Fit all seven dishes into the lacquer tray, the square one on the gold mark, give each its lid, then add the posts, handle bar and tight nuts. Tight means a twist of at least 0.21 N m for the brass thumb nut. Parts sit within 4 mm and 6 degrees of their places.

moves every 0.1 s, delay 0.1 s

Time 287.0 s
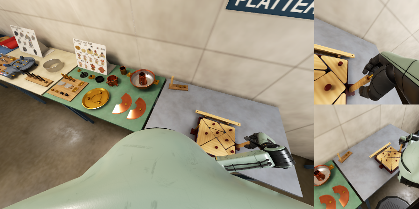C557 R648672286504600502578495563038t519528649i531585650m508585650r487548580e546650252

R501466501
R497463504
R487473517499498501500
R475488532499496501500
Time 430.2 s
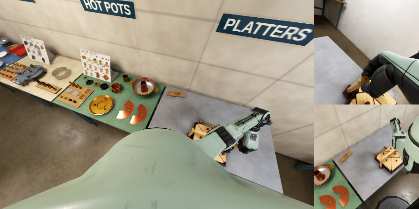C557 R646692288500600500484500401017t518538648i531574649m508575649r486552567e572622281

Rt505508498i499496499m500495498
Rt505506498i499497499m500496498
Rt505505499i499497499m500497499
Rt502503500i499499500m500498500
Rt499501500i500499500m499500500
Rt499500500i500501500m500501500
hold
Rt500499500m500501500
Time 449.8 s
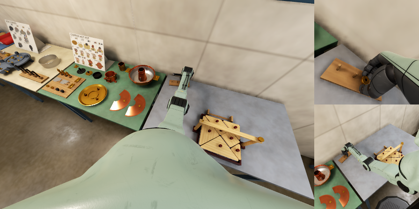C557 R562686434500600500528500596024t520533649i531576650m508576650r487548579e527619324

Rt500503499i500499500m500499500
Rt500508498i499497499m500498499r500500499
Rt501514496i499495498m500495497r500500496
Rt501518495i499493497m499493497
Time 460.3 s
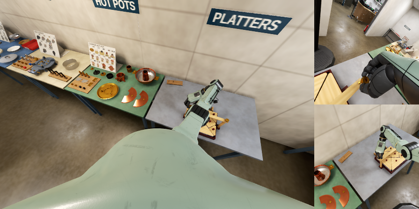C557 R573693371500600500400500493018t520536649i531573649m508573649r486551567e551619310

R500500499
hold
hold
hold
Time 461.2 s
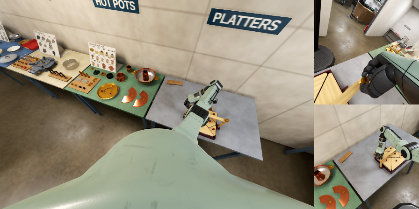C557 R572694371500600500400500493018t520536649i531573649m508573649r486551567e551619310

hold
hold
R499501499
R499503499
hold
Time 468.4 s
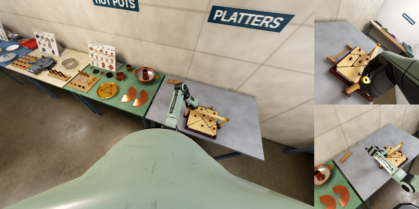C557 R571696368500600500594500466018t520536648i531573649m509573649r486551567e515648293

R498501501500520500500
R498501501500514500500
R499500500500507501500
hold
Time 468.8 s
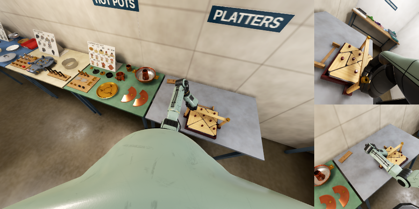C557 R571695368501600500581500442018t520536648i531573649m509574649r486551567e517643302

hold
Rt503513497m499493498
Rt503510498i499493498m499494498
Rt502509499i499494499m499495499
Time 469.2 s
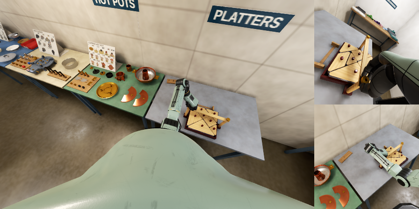C557 R571695368500600500581500442018t520536649i531573649m508573649r486551567e518642302

R499501501t501508499i499495499m500496499
Rt500507499
Rt500506498m500496498
Rt500504499i499496499m500497499
Rt500502500i500499500m500499500
Rt501500500i500501500m500501500
hold
Rt500499500i500501500m500501500
Ri500501500m500501500
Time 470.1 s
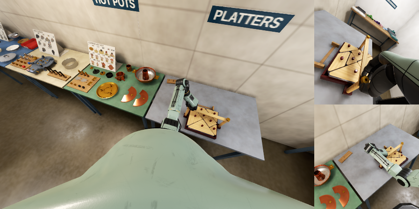C557 R571695368500600500581500442021t521535649i531576650m508575650r486551567e518642303

Rt500496500i500503500m500503500
Rt500494500i499507500m500507500r500499503
Rt499495500m500508500r500499506
Rm500505500r500499506
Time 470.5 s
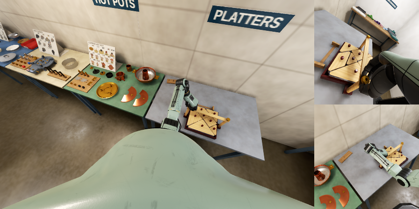C557 R570696368500600500581500442028t521532649i531579650m508579650r486551568e518642302

Rt499500499m500501500r500499507
Rr500499506
Ri500499500r500499505
Rr500499503
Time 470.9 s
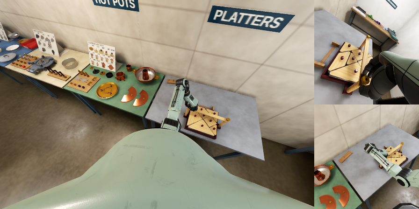C557 R571696368500600500581500442034t520530649i530583650m508583650r487549577e518642302

hold
hold
R500500500500496500500
R500499500500492500500
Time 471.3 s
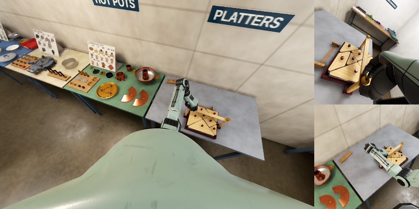C557 R571696368500600500582500442034t520530648i530582650m508583650r487548580e518642302

R500499500500486500500
R500499501500481500500
R500501500500474500500
R500500500500468499500
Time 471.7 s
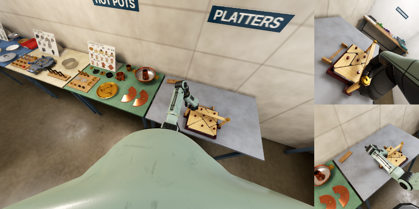C557 R571695368499600500593500464034t520530648i530582650m508583650r487548580e516646297

R500500499500466499500
R500499499501466500500
R501499499501466500500
R501500500501465500500
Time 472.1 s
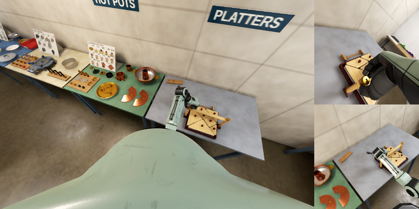C557 R572695368500600499599500515034t520530648i530582650m508583650r487548580e513653284

R501500500501465500500
R500500500501466500500
R500501499501468500500
R500501499501469501500
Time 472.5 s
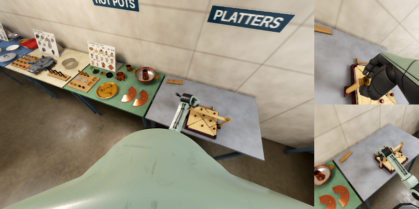C557 R573695368501600499578500563034t520530648i530582650m508583650r487548580e513657274

R500501500500469501500
R501500501500468501500
R501500501501468501500
R500500500501468501500
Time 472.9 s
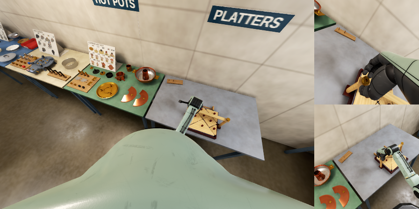C557 R573695369501600499540501592034t520530648i530582650m508583650r487548580e516657271

R500500499500467501500
R501499499500466501500
R501499500500466501500
R500500501500466501500
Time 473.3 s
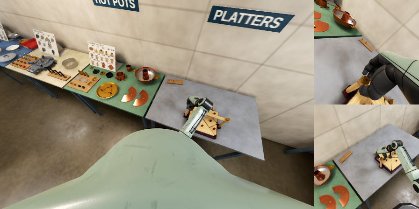C557 R573695369501600500497500600034t520530648i530582650m508583650r487548580e523655274

R500500500500466501500
R500500500500466501500
R501500500499466501500
R501499500499465501500
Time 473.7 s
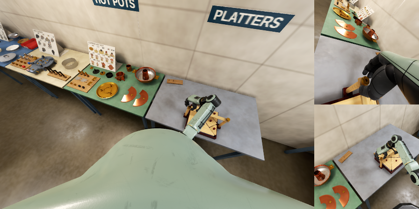C557 R573696370501600501442500582034t520530648i530582650m508583650r487548580e534649282

R500499500499465501500
R500499499499466501500
R500498499499466500500
R500498499499466500500
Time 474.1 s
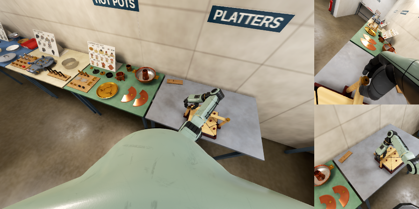C557 R573696371501600501409500541034t520530648i530582650m508583650r487548580e544638294

R500499500499469500500
R500499501499474500500
R500499500500481500500
R501499500500487500500
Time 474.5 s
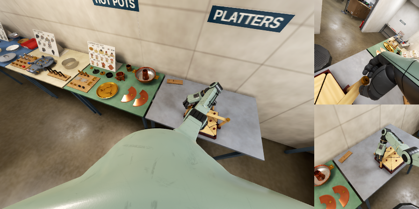C557 R572695371500600501400500499034t520530648i530582650m508583650r487548580e549624307

R501500500499492500500
hold
hold
hold
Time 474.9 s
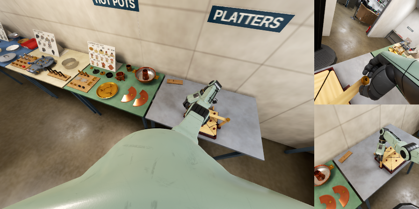C557 R572696371500600500401500489034t520530648i530582650m508583650r487548580e551618311

Rt500502500i500495499m500497500
Rt500504500i500493499m500495500
Ri500494500m500495500
Rt500504500i500496500m500495500
Rt500503500i500501500m500495500
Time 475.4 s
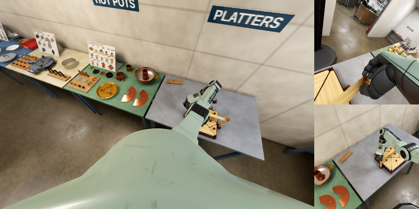C557 R572696371500600500401500489026t520533648i531577650m508579650r487548580e551618311

Rt500503500m500495500
Rt500504500m501500500
Rt500507498i500495499m500497498r500500499
Rt501513496i499492498m500493497r500500496
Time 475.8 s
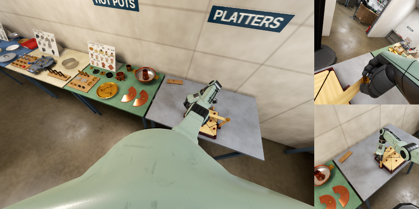C557 R572695371500600500401500489022t520536649i531577650m508576650r487548580e551618311

Ri499492498m499492497
Rt501514496i499492498m500492497r500500496
Rt501515496r500500497
Ri499492498m500492497r500500497
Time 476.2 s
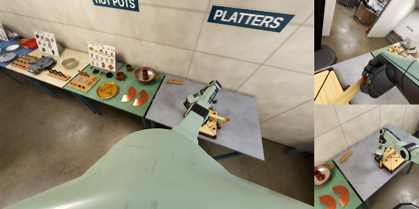C557 R572696371500600500401500489018t520537648i531575650m508574650r487548575e551618311

Rr500501497
Rr500501497
hold
Rr500501497
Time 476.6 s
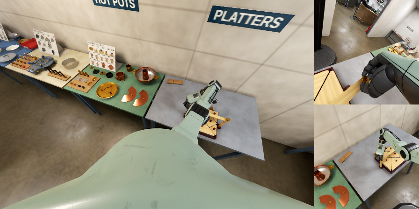C557 R572696371500600500401500489018t520537648i531575650m508574650r487549571e551618311

hold
hold
R500499499500505500500r500501498
R501500499500511500500
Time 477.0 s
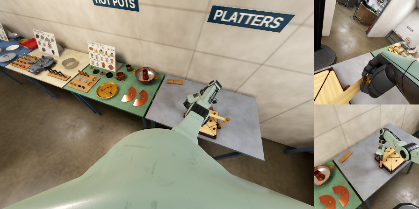C557 R572696371500600500401500490018t520537648i531575650m508574650r487550569e551618311

R501500499500517500500
R501500499501522500500t502517495i498492497m499491496r500501500
R500500500501524500500t503519494i498490497m499489496
R500500500500524500500t503521493i498489497m499488495
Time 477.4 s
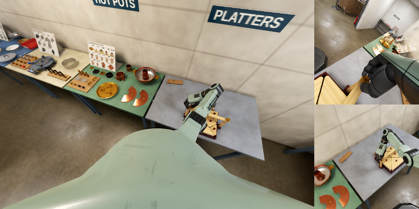C557 R573696371500600500402500518018t519538648i531575650m508575650r487552567e549627304

R500500500500524500500t503523492i498488496
R500500500501524500500t503520494i498489497m500489496
R500500500501524500500t503522492i498488496m500488495
R500500500500524500500
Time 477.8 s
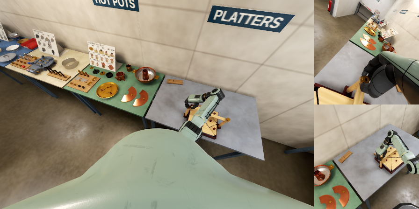C557 R573696370500600500415500552017t520538648i531574650m508574650r486552567e544637295

R500500500500524500500
R500500500500524499500
R500500500500524499500
R500500500501524500500
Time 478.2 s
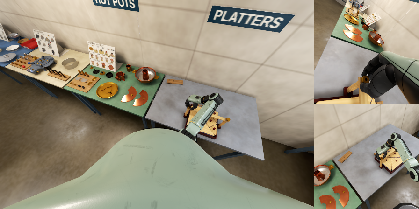C557 R574696370500600499439501579017t520538648i531574650m508574650r486552567e537645286

R500500500501524500500
R500500500500524499500
R500500500500524499500
R500500500500524500500
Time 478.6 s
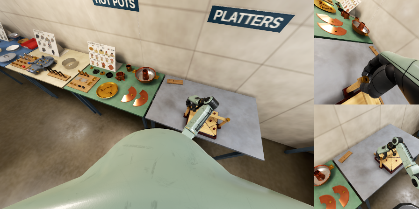C557 R574696369500600500472500596017t520538648i531574650m508574650r486552567e530651279

R500500500500524500500
R499500500500523499500
R499500500500523499500
R499500500500524500500
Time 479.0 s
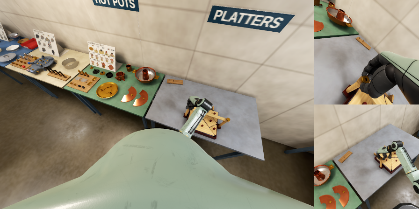C557 R574696369500600500508500600017t520538648i531574650m508574650r486552567e522655273

R499500500500524500500
R499500500500524500500
R499500500500524500500
R499500500499524500500
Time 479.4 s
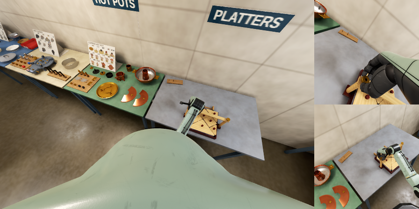C557 R573696368500600500544500590017t520538648i531574650m508574650r486552567e517657270

R499500500499524499500
R499499501500524499500
R499499501500524500500
R499500501500524500500
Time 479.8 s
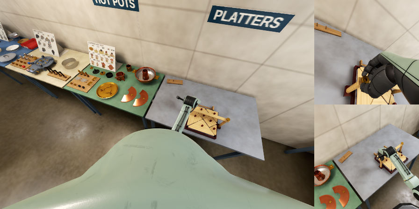C557 R573696368500600500574500568017t520538648i531574650m508574650r486552567e513658271

R499500501499524500500
R499500501499524500500
R499500501499524500500
R499500501500524500500
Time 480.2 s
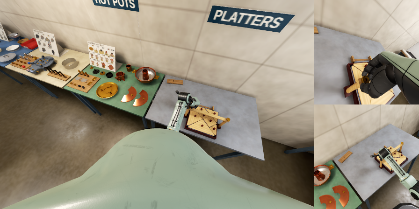C557 R572696368501600500593499537017t519538648i531574650m508574650r486552567e512656276

R500500501500524501500
R500500501499524501500
R500500501499524501500
R500500501499524500500t504523493
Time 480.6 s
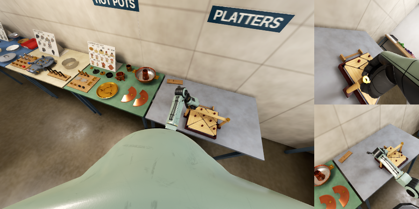C557 R572696368500600500600500501017t519538648i531574650m508574650r486552567e513653284

R499500501499524500500
R499500501499524501500
R499500501499524501500
R499500501499523501500
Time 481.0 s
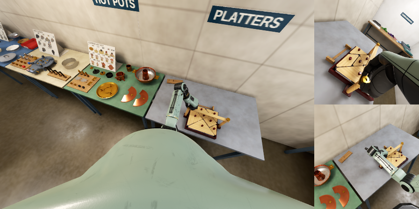C557 R571696368501600500593500464017t520538648i531574650m508574650r486552567e515648294

R499500501500519501500
R499500501500513501500
R499500501499507501500
hold
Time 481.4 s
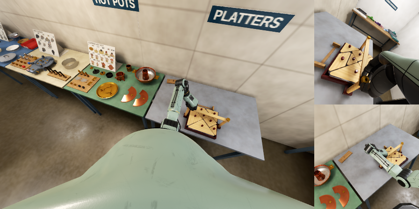C557 R571696368501600500582499442017t520538648i531574650m508574650r486552567e517643302

hold
Rt504519494i498489497m500491496
Rt503515495i498492497m500493497
Rt503511497i499493498m500495498
Rt502509498i499494498m500495498
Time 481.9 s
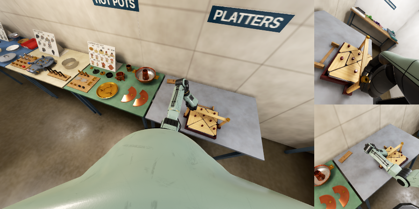C557 R571696368501600500581499441018t520538648i531575650m508574650r486552567e518642303

Rt502507498i499495498m500496498
Rt502506499i499495499m500496499
Rt502504499i499497499m500497499
Rt500501500i500499500m500499500
Rt499500500i500500499m500500499
Rt500499500i500501500m500501500
hold
Rt500499500i500501500m500501500
Rt500497500i500502500m500503500
Rt500494500i500506500m500507500r500498503
R500500500m500507499r500497507
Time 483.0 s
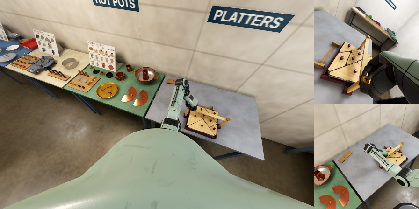C557 R570696368500600500581500442024t520535648i531578650m508578650r486552567e518642303

Rm500504500r500497508
Ri499501500m500501500r500499507
Rm500499500r500500505
Rm500499500
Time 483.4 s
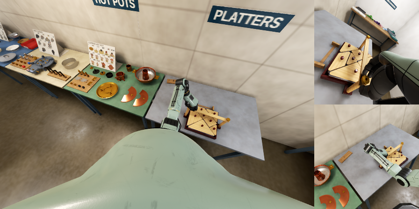C557 R570696368500600500581500442034t520530648i531583650m508584650r487549576e518642303

Rr500500502
hold
hold
R501500500500496500500
R502501499500491500500
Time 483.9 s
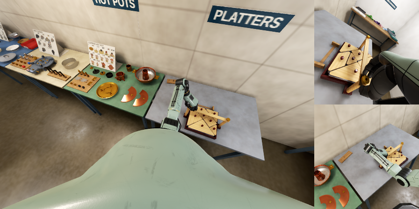C557 R570696368500600499581500442034t520530648i530583650m508583650r487549579e518642303

R502501499500486500500
R501500500501481500500
R500500499501474500500
R499500499500469500500
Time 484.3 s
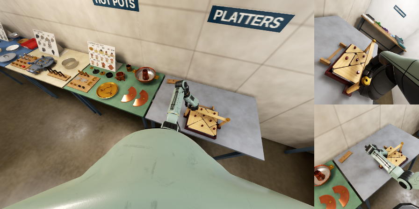C557 R571696368500600500592500460034t520530648i530583650m508583650r487549579e516646297

R500500499500466500500
R501500500501466500500
R501500500501466500500
R500500500501466500500
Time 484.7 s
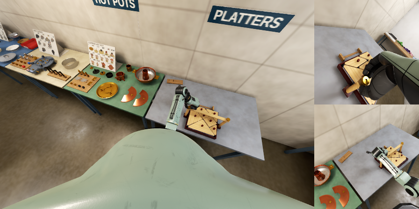C557 R572696368499600499600501502034t520530648i530583650m508583650r487549579e514653284

R500500500501466500500
R499500500501466500500
R499500500501467500500
R500501499501468500500
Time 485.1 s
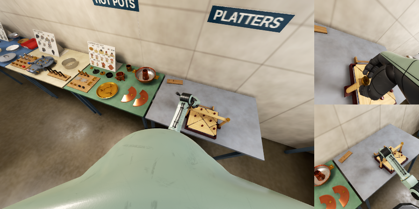C557 R573696368500600499582500557034t520530648i530583650m508583650r487549579e513657274

R501501500501468500500
R500500501500469501500
R500500501500469501500
R501500500501468501500
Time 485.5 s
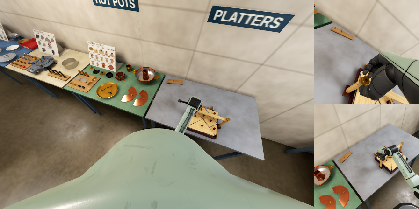C557 R573696369501600499546500589034t520530648i530583650m508583650r487549579e516657271

R501500500500467501500
R501500500500466501500
R500500500500466501500
R500501500500465501500
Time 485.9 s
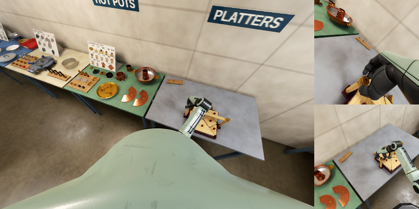C557 R574696370501600500504500600034t520530648i530583650m508583650r487549579e523655274

R500500500500465501500
R500499500499466501500
R500499500499466501500
R500499500499466501500
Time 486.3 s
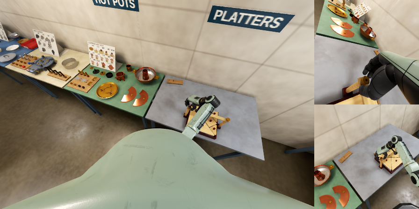C557 R573696370502600500447500585034t520530648i530583650m508583650r487549579e534648283

R501499499499466501500
R501499500499465501500
R500499500499465501500
R499498500499466500500
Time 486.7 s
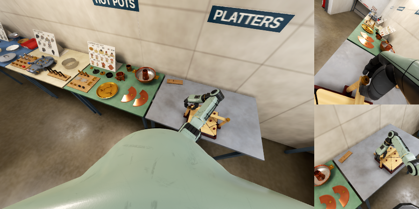C557 R573696371501600501412500547034t520530648i530583650m508583650r487549579e544637295

R499498500499469500500
R500499500499474500500
R500499500500481500500
R501499501500487500500
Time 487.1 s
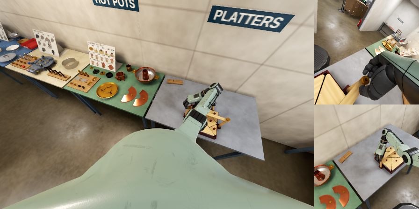C557 R572696371500600500400500502034t520530648i530583650m508583650r487549579e550624307

R501500500499493500500
hold
hold
R500499500500500500500
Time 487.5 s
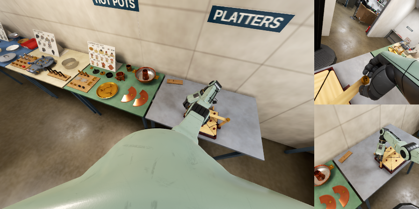C557 R572696371500600500401500489034t520530648i530583650m508583650r487549579e551618311

hold
hold
Rt500503500i500496500m500497500
Rt500504500i500495500m500495500
Ri500495500m500495500
